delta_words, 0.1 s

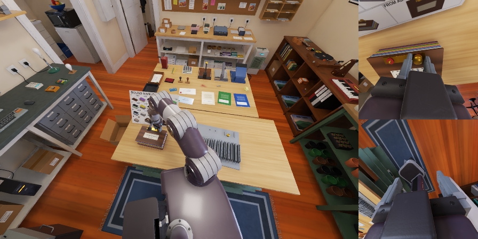R 382 617 -432, 1 100 -1, -41 0 -91, 94. L -171 830 518, 0 100 1, 84 0 -54, 33. Base. Head 80 53. Camera 924, 0 80 60, 100 0 0

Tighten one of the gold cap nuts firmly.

R tipaway 0 L right 0 ccw 28 tipright 1 close 1 B500500500
